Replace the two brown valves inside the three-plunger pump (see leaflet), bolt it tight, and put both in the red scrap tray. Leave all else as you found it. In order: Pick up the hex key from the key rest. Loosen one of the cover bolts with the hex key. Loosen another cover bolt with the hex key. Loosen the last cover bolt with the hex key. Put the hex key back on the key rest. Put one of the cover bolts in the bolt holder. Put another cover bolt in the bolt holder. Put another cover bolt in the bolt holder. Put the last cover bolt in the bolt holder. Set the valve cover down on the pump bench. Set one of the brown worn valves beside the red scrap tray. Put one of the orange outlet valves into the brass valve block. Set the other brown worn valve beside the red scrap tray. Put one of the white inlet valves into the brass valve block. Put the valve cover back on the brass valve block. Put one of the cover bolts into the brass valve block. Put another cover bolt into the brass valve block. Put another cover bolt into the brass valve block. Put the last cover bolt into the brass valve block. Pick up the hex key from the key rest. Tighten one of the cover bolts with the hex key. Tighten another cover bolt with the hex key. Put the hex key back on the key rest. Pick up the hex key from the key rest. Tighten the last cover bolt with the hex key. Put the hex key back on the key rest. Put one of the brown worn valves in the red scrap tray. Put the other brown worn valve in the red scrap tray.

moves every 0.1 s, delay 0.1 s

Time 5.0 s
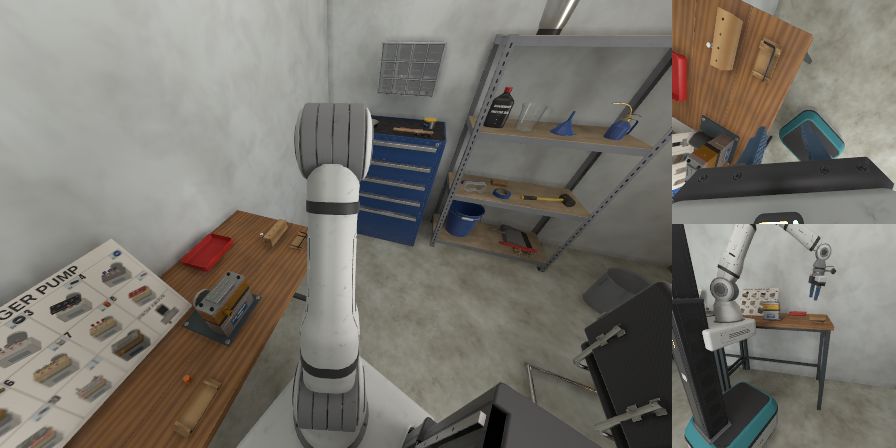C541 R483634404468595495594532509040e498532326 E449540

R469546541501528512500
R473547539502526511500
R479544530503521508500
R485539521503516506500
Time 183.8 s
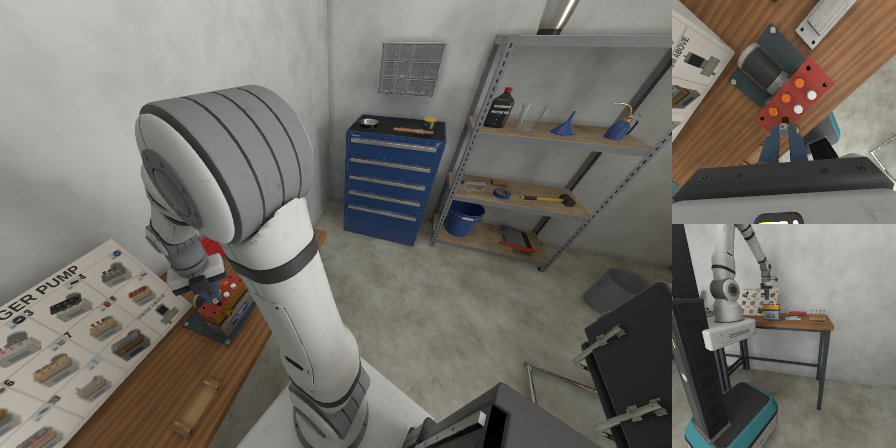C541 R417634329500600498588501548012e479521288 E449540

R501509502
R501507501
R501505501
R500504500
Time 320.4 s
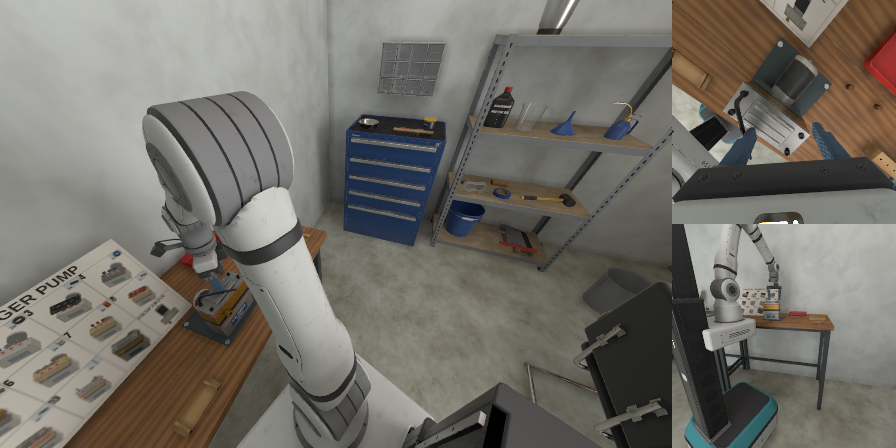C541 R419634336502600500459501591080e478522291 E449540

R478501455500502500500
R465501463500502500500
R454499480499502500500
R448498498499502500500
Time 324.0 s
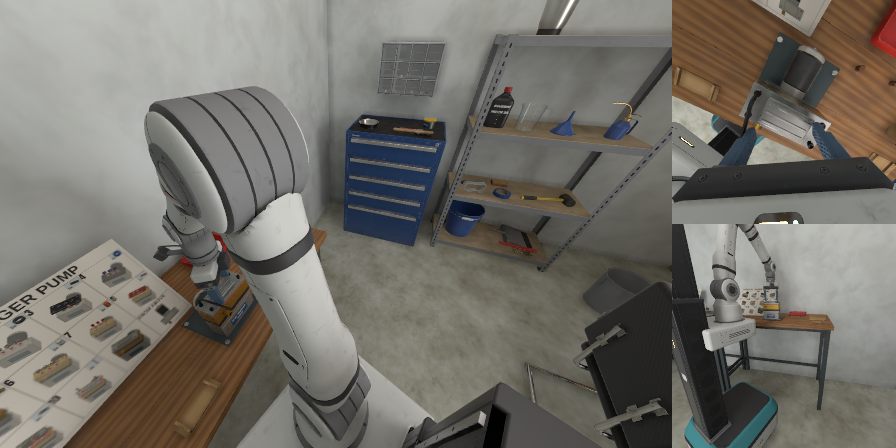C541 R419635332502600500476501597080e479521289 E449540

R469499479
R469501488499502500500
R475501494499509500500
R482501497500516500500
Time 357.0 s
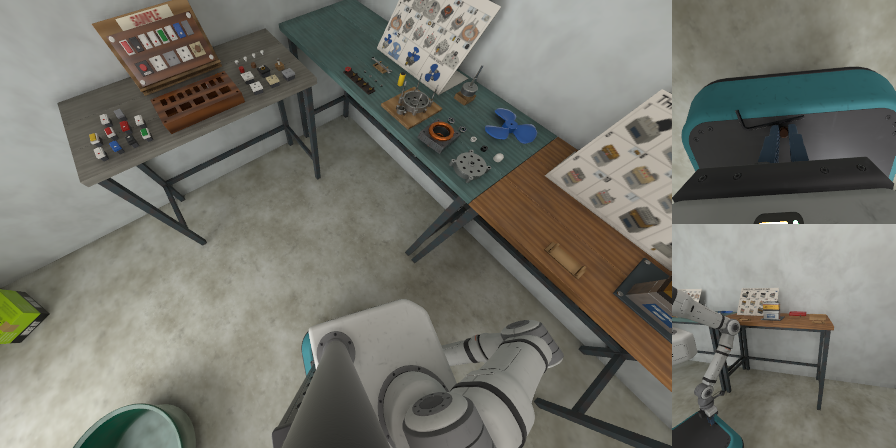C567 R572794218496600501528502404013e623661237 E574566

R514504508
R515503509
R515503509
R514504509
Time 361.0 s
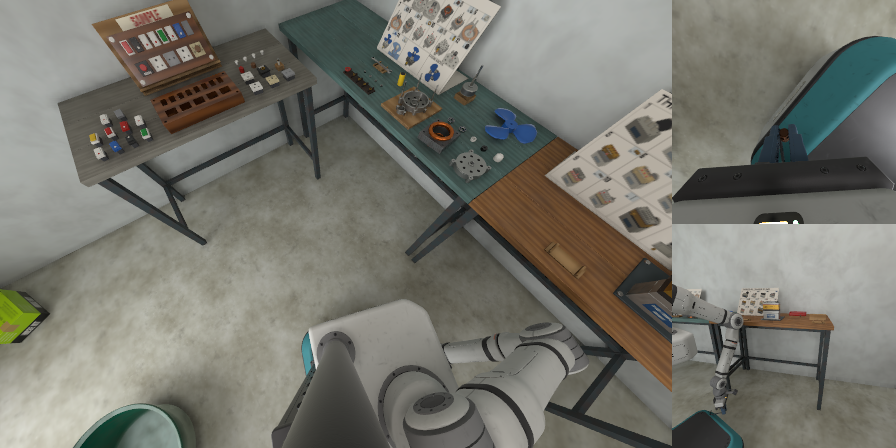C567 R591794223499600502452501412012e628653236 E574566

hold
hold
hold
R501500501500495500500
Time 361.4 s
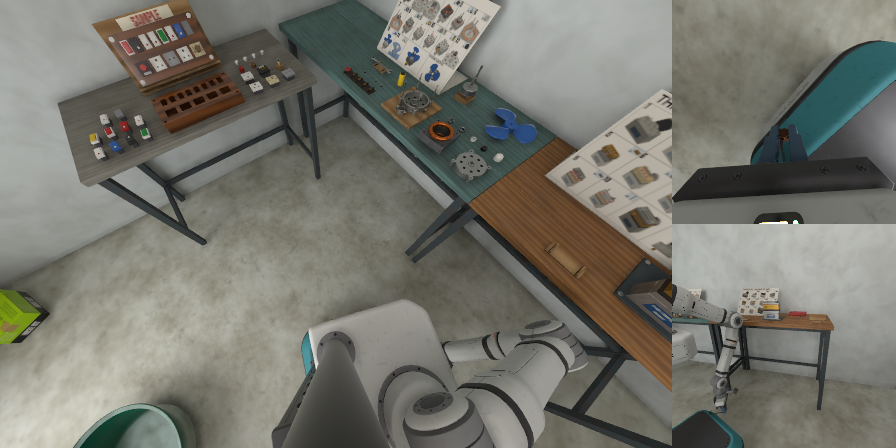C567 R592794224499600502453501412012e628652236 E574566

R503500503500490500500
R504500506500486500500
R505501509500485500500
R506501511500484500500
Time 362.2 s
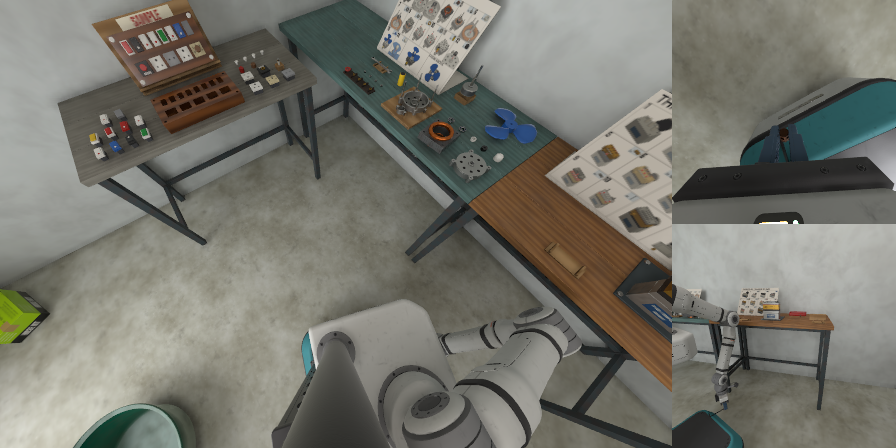C567 R595794232498600501495501400012e624651246 E574566

R502500514501483500500
R502499513500484500500
R501499512500487500500
R500499510500490500500
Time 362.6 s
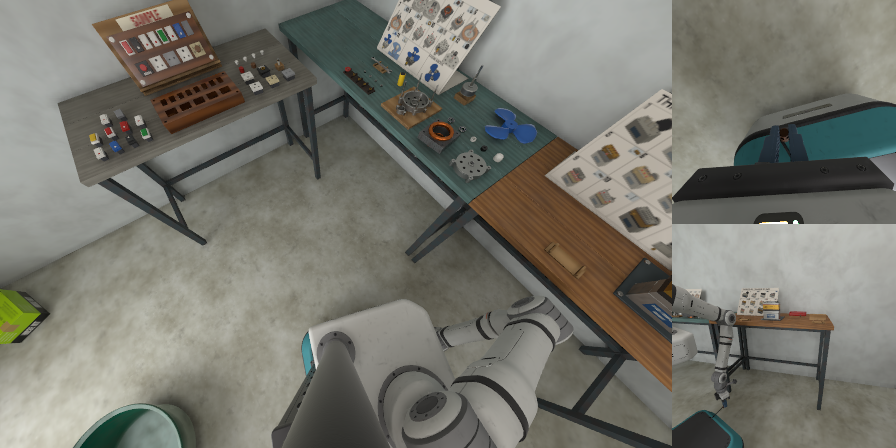C567 R595794237498600501514501401012e622650251 E574566

R498500507500492500500
R499500504500495500500
hold
hold
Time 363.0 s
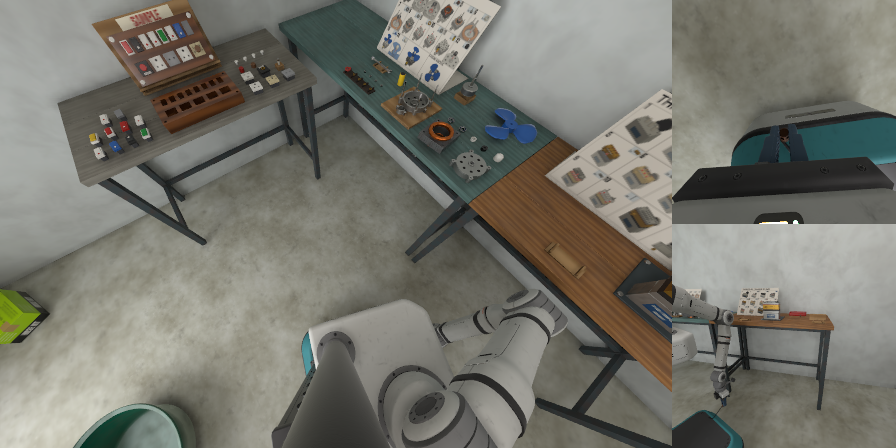C567 R595794239498600501521501402012e620649254 E574566

hold
R504498495
R508494491
R512483489
R514472490500499500500
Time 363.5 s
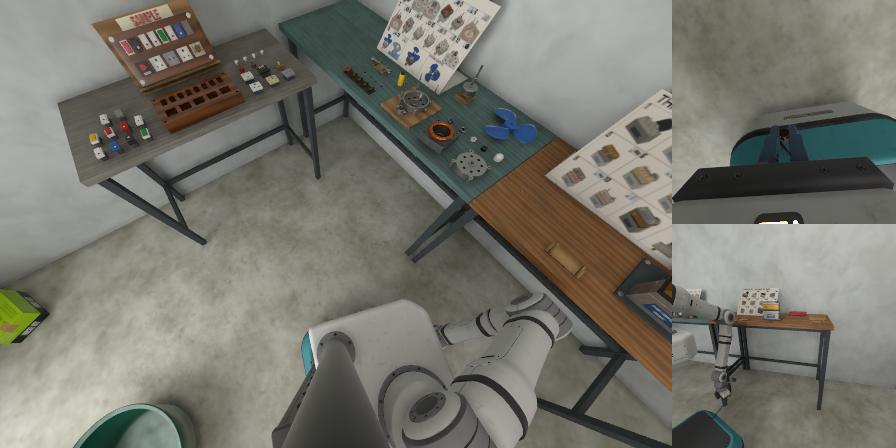C567 R597792237498600501521501402012e624647249 E574566

R518462492
R520456492
R521451489
R521448486500501500500
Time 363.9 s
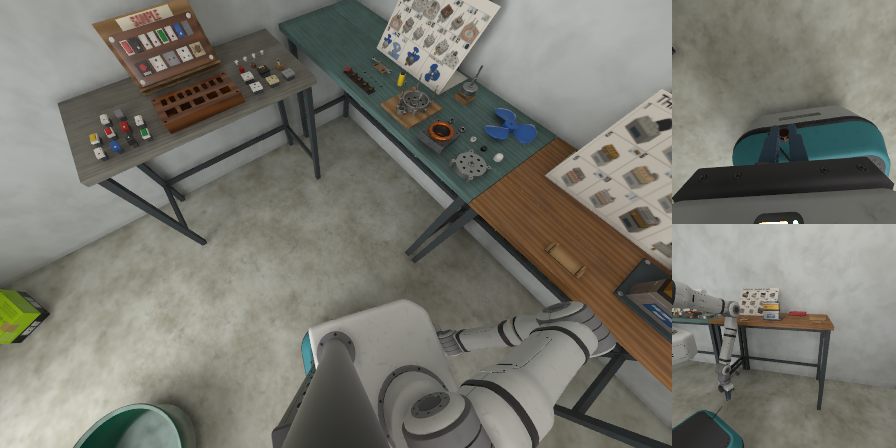C567 R604777233498600501522502402012e633630243 E574566

R520447486500502500500
R518447487499503500500
R517448485499503500500
R518449483500503500500
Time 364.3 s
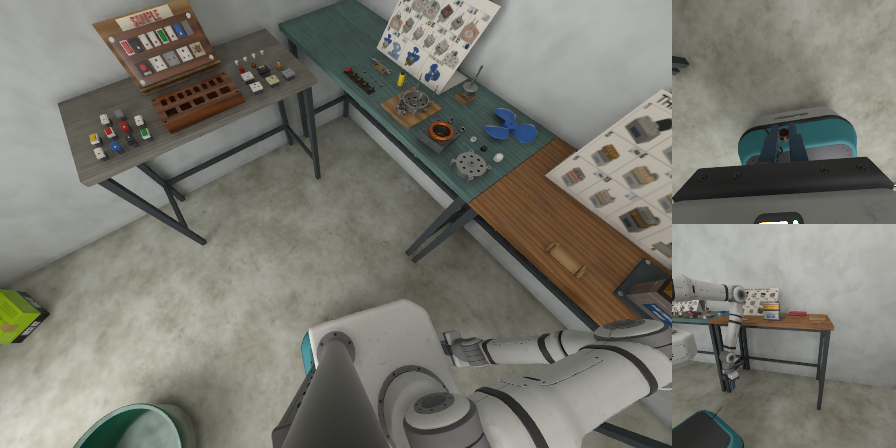C567 R612755227498600501519501402012e638607233 E574566

R519449484500503500500
R519449487
R519447491499502500500
R519445493500503500500
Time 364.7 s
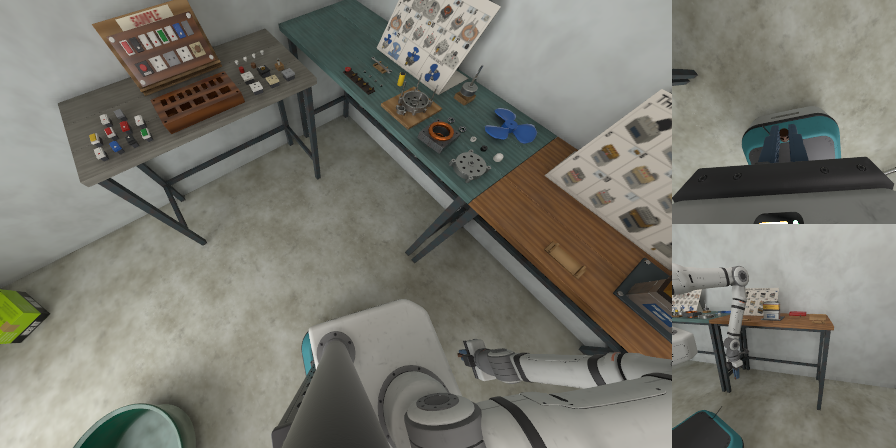C567 R620732221498600501516501401012e637584224 E574566

R517444494
R515445493500502501500
R515446492500502501500
R515445491500502500500
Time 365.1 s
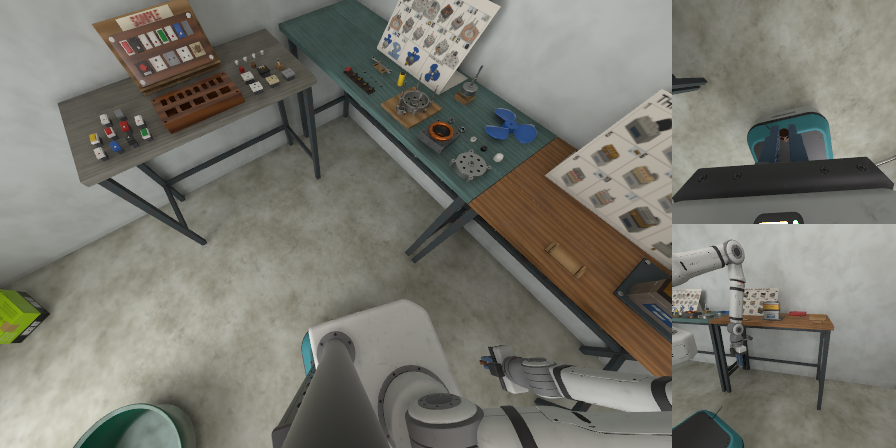C567 R627710218498600501512502401012e628560218 E574566

R513444491500502500500
R513444492500502500500
R512445493500502500500
R513445493500502500500
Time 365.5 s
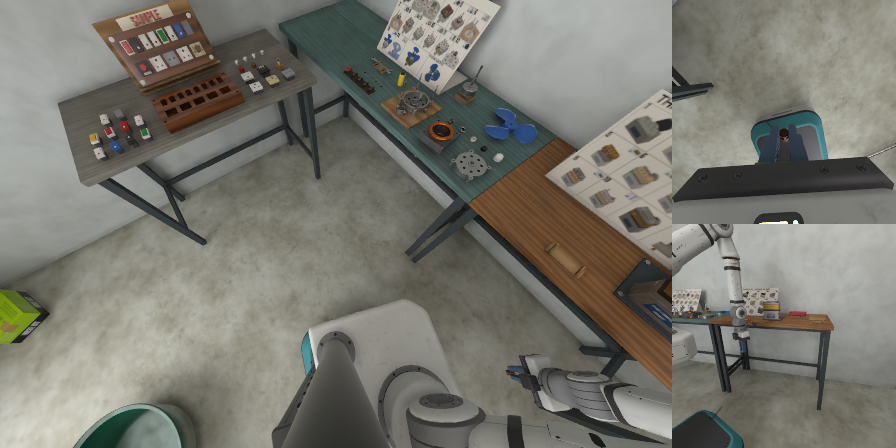C567 R632687215498600501510502400012e613539212 E574566

R514445493500502500500
R517445492500502499500
R524448492500502496500
R532451493500501493500
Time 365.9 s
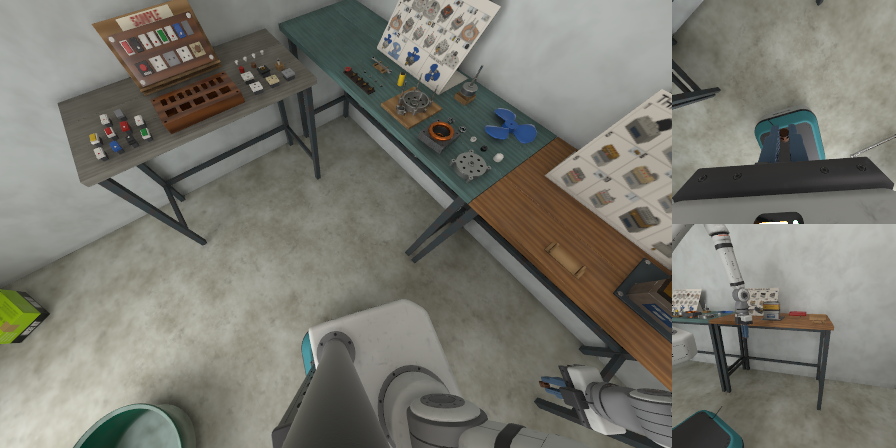C567 R638667212500600502507502400012e596525208 E574566

R541457496500501490500
R547462500500501487500
R552469502501500484500
R556475504501500482500
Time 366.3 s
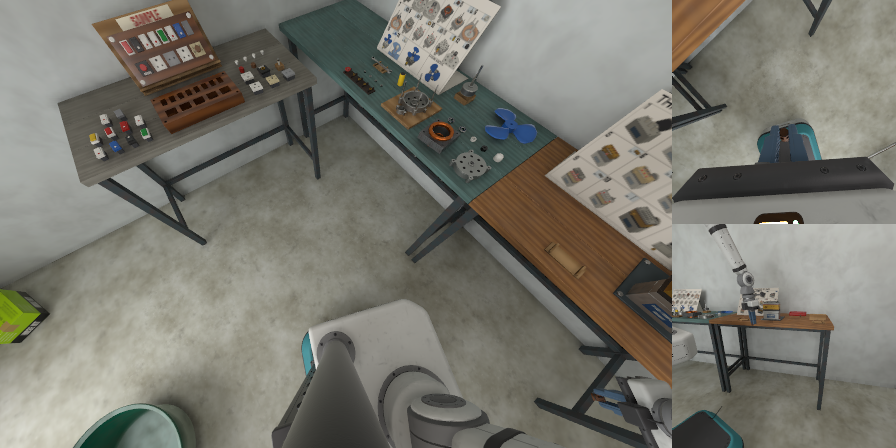C567 R654651211515599502506501400012e588521207 E574566

R557483503501500482500
R556488504501500483500
R555494502501500483500
R555497502501500484500
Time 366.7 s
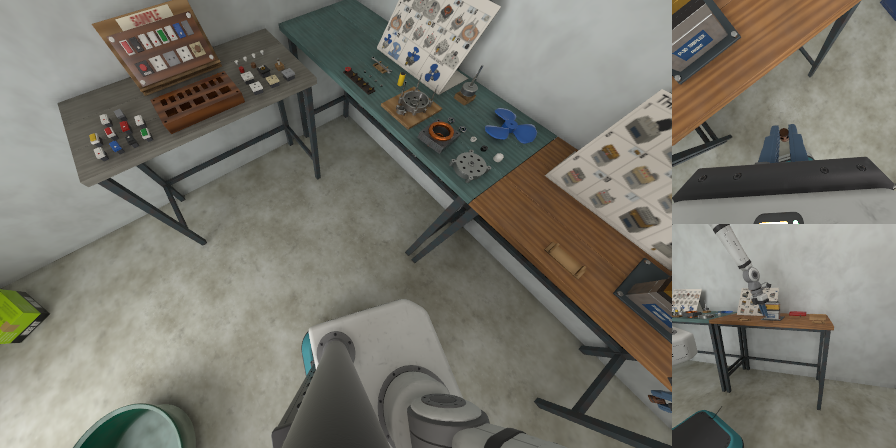C567 R676644213537593503506501400012e593523208 E574566

R554501501500500485500
R554502501500500486500
R552504502500500486500
R550505502501500487500
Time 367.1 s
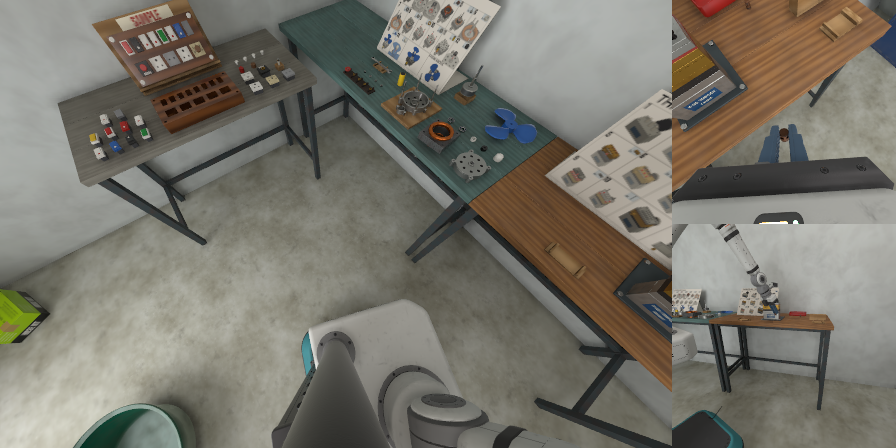C567 R698644214555583504506500400012e603531208 E574566

R548507502501500487500
R547508502501500487500
R546509502501500487500
R544511502500500488500
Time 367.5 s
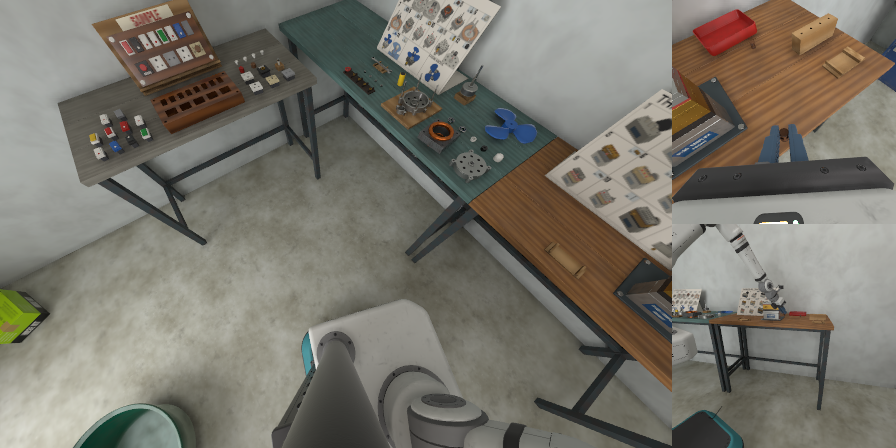C567 R717647215569573505507501400012e614540209 E574566

R533516502500500491500
R520520502500500494500
R508521501
R502519501
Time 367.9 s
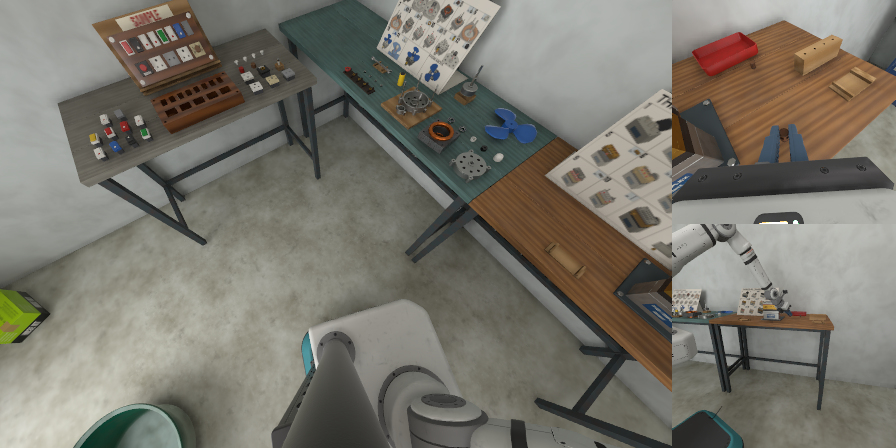C567 R729654215576564505507500400012e622550209 E574566

R499512501
R499505500
hold
hold
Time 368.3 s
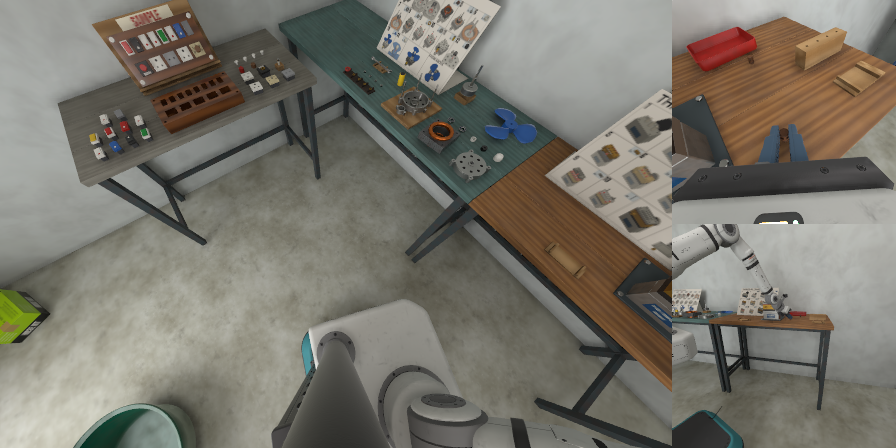C567 R729657215577564505507500400012e624552209 E574566

R500500500
R500502501
R501506501
R501509501
R501509500
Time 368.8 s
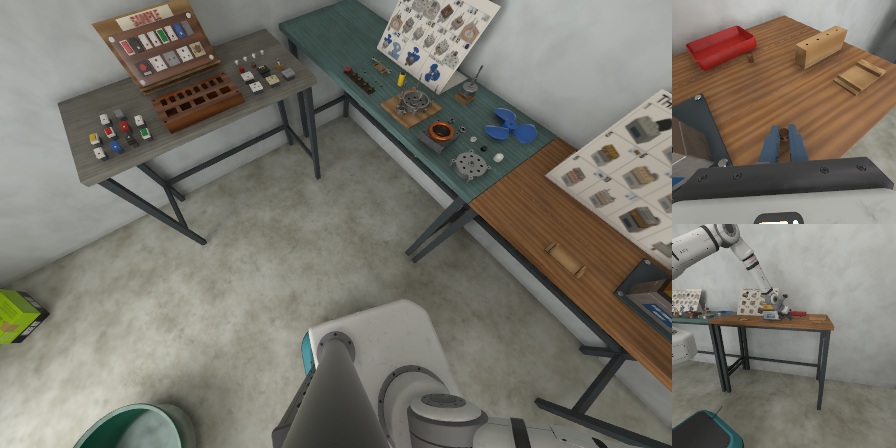C567 R729659216576564505507500400012e625553209 E574566

R501506499
R501504499
hold
R500503500
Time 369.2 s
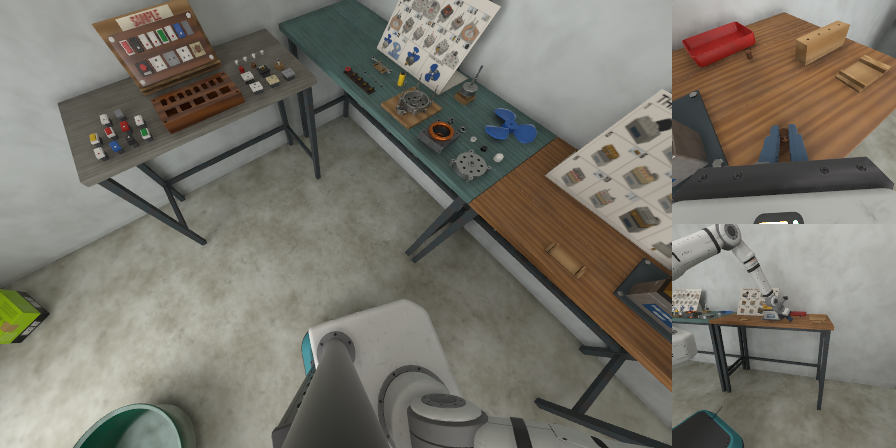C567 R729661216577564505507500400012e626554209 E574566

hold
hold
R500500500500500500500
hold
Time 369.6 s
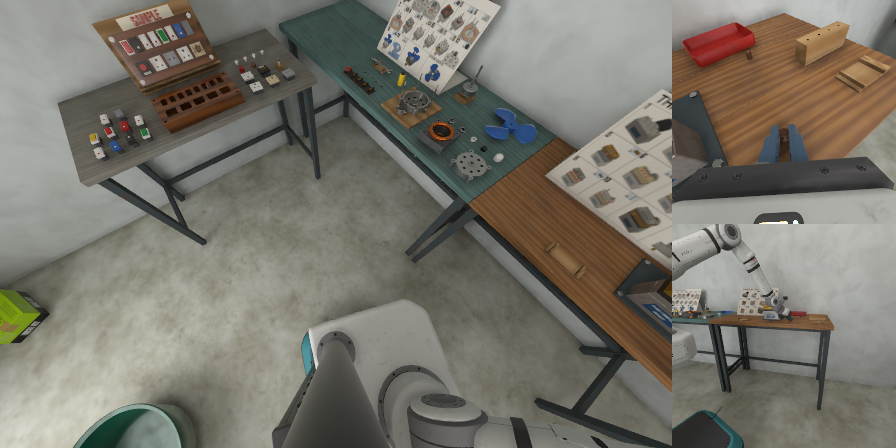C567 R729661216577564505507500400012e626554210 E574566

hold
hold
R500500500500500500515
R500500500500500500513
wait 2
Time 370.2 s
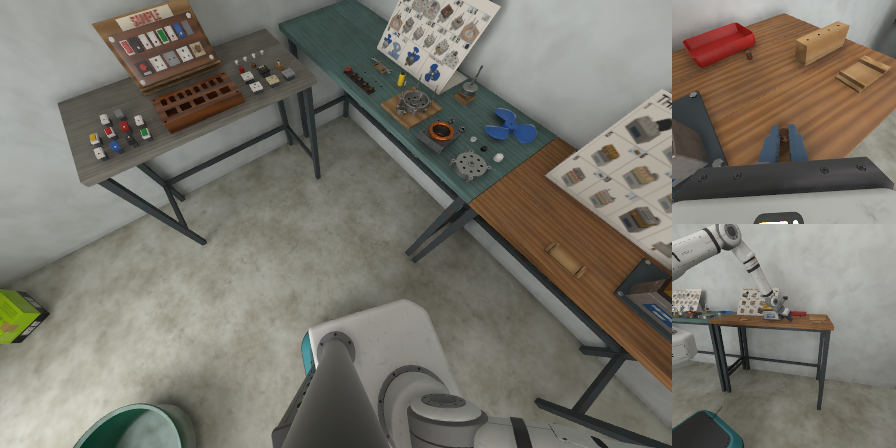C567 R729661216577564505507500400021e626554209 E574566

hold
hold
R500496500
R500486501500500501500
R495476501500500502500
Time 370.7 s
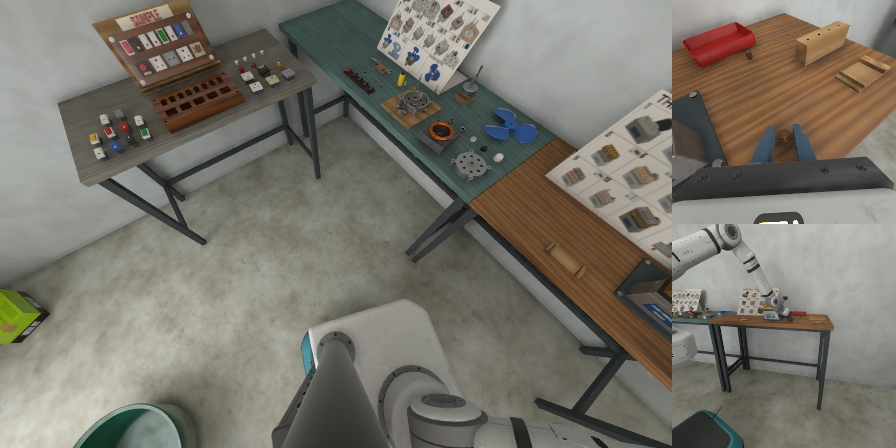C567 R729660216577564505507500400025e625553210 E574566

R485470500500500504500
R471473499500500507500
R456480498500500510500
R444487497499500513500
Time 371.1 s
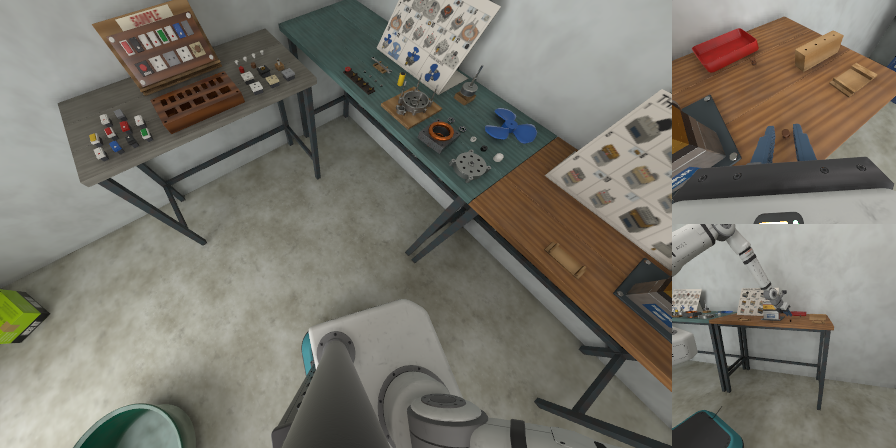C567 R719649215571570505507501400025e615541209 E574566

R439490497499500515500
R439491498499500516500
R440492497500500516500
R440495496499500516500
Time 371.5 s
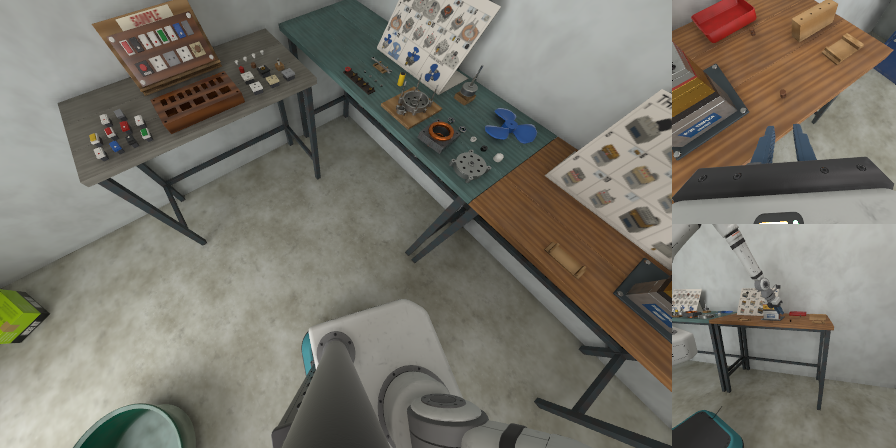C567 R698645214557582504507501400025e601529208 E574566

R440498496499500517500
R439504497499500518500
R438510498499500519500
R437516498499500519500
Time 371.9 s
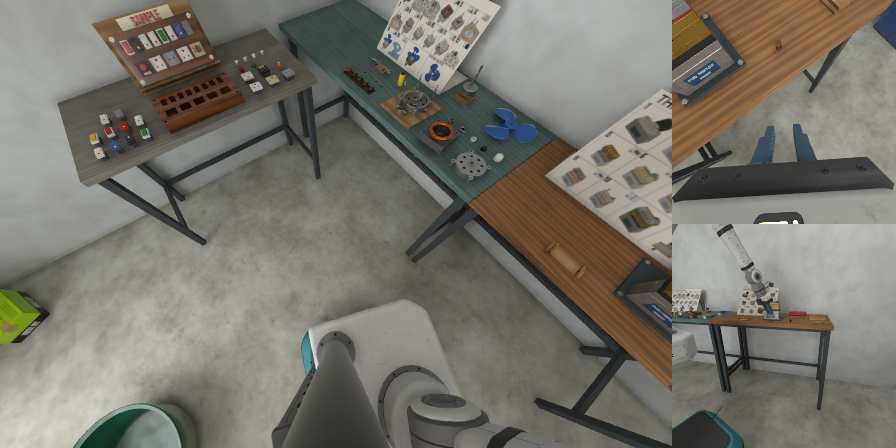C567 R671645213534594503506501400025e590522208 E574566

R439520498499500520500
R442525498499499519500
R446533499499498517500
R452540500499497515500
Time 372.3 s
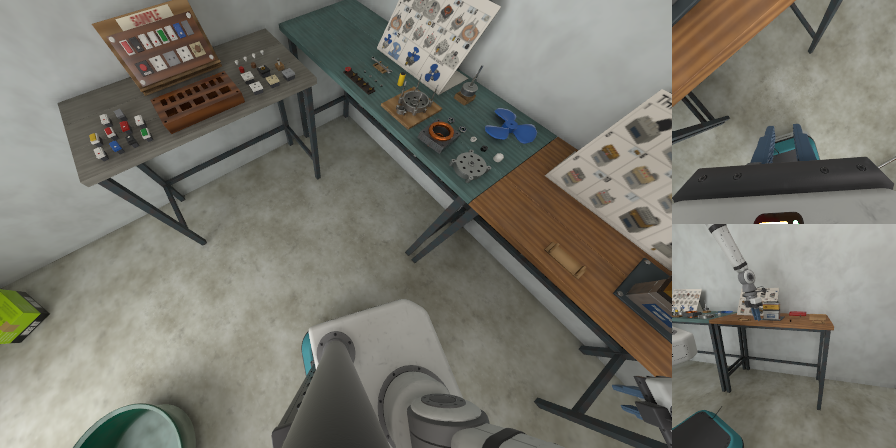C567 R651653212513599502507501400025e590522208 E574566

R460545501499496511500
R469548503500495508500
R476550505500494504500
R483553507500493502500
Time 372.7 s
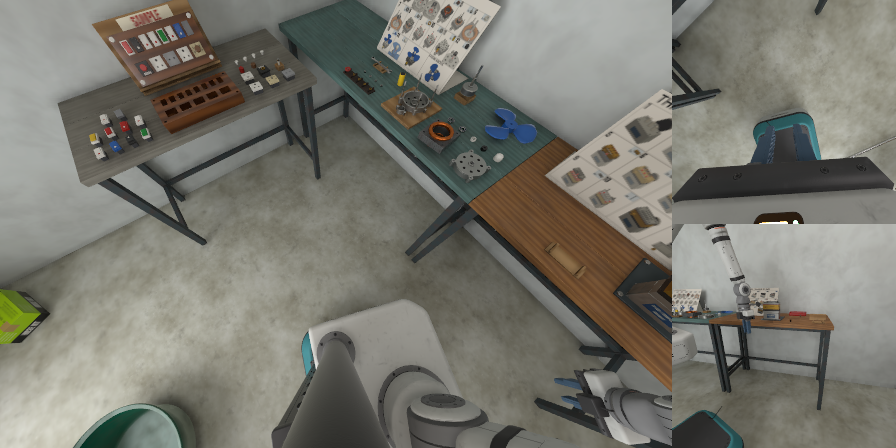C567 R636671213499600501513501401025e603530210 E574566

R484557509500493501500
R485559509500493500500
R485558509500493499500
R486556509500492499500
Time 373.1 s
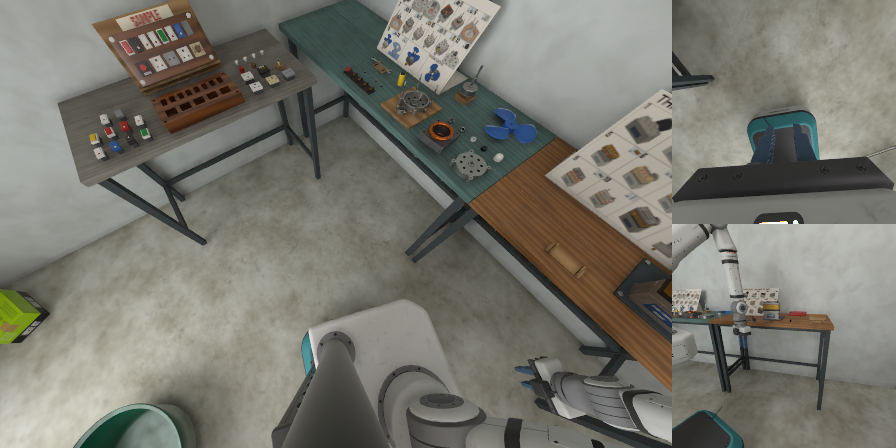C567 R629697216498600501524501403025e621548215 E574566

R486555509500492500500
R486556508501493501500
R484556509503493501500
R482554509505492502500
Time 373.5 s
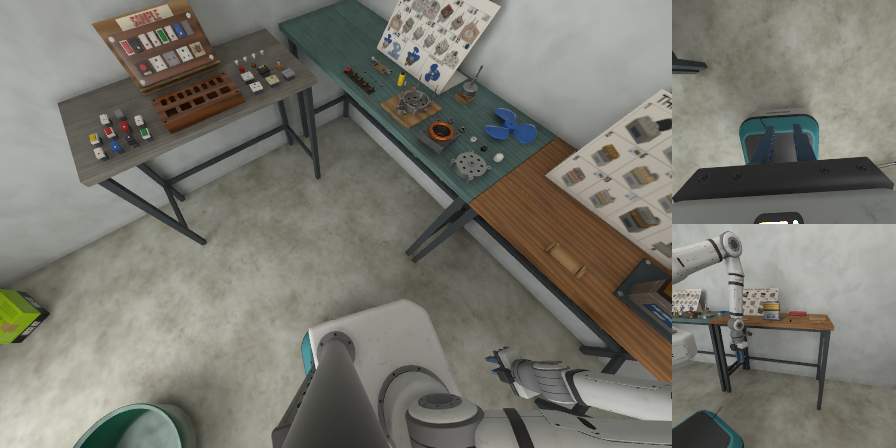C567 R624717219497600501532502405025e634571220 E574566

R481550510507492503500
R481548509508492504500
R480549508509492505500
R479548508511491506500
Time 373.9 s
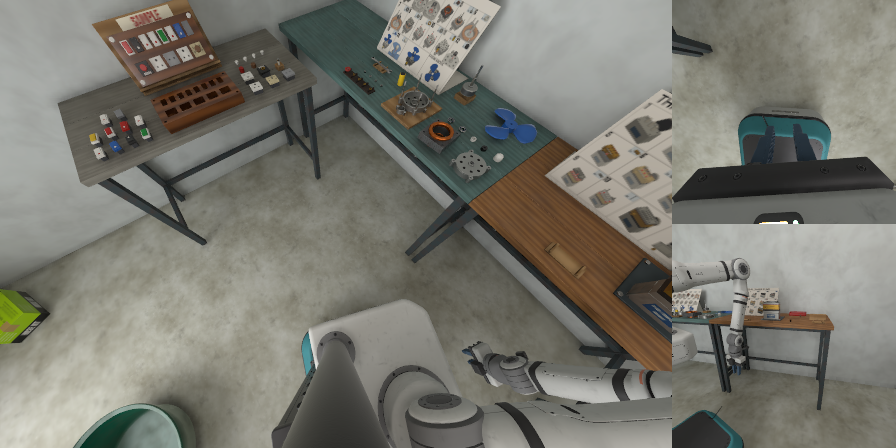C567 R616738223491599510543513410025e640594219 E574566

R479546510512491507500
R479544511512491507500
R479545512512491507500
R478547511512491507500
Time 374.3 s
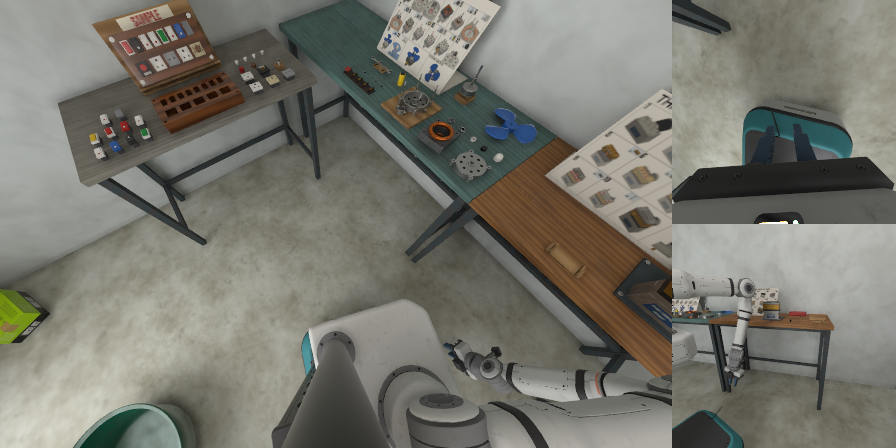C567 R608757227480595524551531420025e642616214 E574566

R478548510512491507500
R479546509511492506500
R483540509508494504500
R486532510505496503500
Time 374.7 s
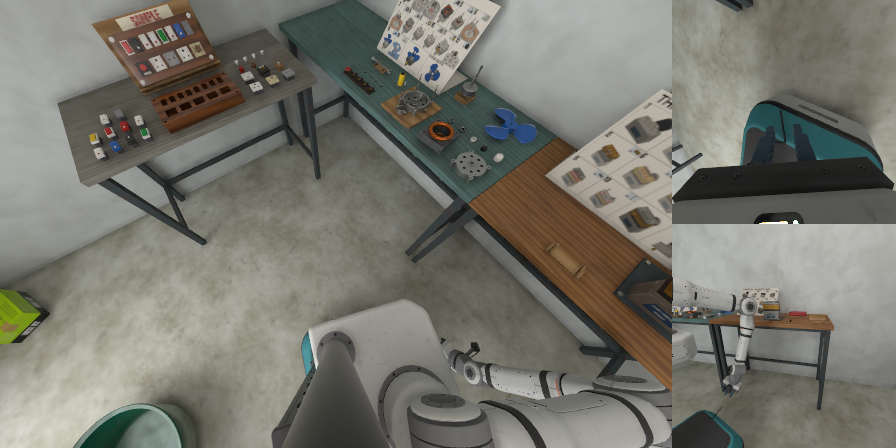C567 R600776230468588535556548432025e638638211 E574566

R490526510503498501500
R492522509
R493519508
R493515506500500500500
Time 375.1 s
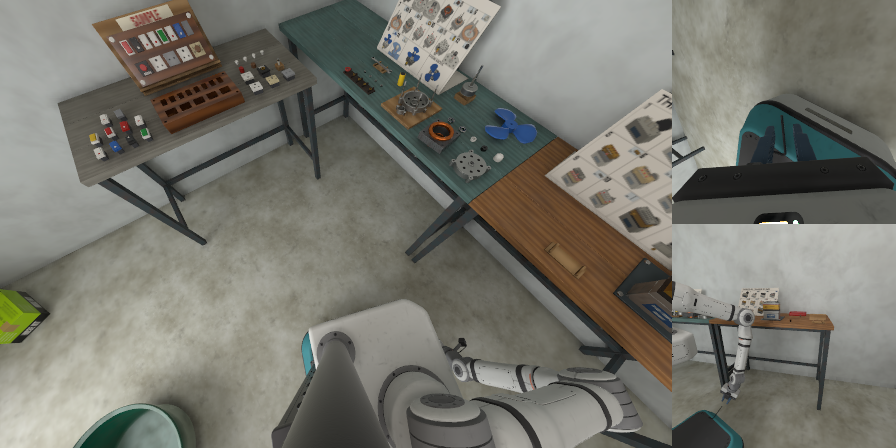C567 R595787234465586537557551435025e634648215 E574566

R496508503
hold
hold
hold
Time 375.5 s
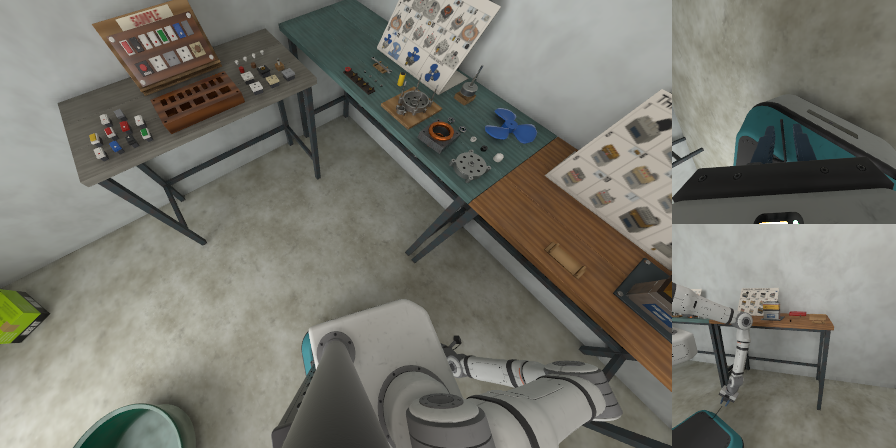C567 R594790235465586537557551435025e633650216 E574566

R498504503500500500491
R495509506
R494512507
R495513507
R496511506
